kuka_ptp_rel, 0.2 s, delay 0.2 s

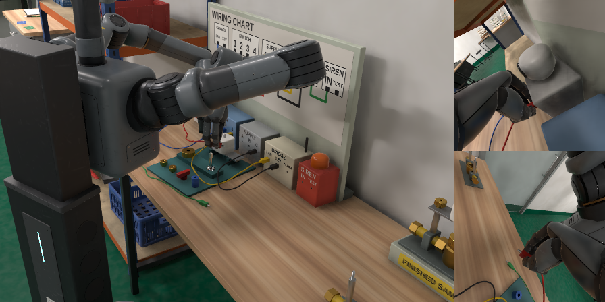R joints 100 86 -102 129 -54 98 43, 275 -201 196, 0 0 -100, -98 -21 0, 7, tips 16 35 123, 25 59 124, 6 58 124, -14 43 56. L joints 96 36 -110 62 -100 77 -61, 666 157 65, 6 -3 -100, -37 -93 0, 7, tips 15 -34 124, 24 -57 125, 6 -59 124, -14 -42 57. Torso joints 593. Base. Camera -674 -861 747, 75 49 -45, 56 -83 2

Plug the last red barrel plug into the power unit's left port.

R: PTP_REL {A1 -0.07, A2 0.02, A3 -0.04, A4 -0.16, A5 -0.06, A6 0.05, A7 -0.20}
R: GRIP(0.0)
L: PTP_REL {A1 0.06, A2 -0.16, A3 0.00, A4 0.29, A5 -0.97, A6 -1.28, A7 1.47}
L: GRIP(0.0)
L: SET_thumb({thumb_x 1.6, thumb_y -9.1, thumb_z -7.5})
L: SET_index({index_x -0.5, index_y 5.6, index_z -3.1})
L: SET_middle({middle_x 0.0, middle_y 5.1, middle_z -4.0})
SET_base({forward 0.0, left 0.0, turn_left 0.05})
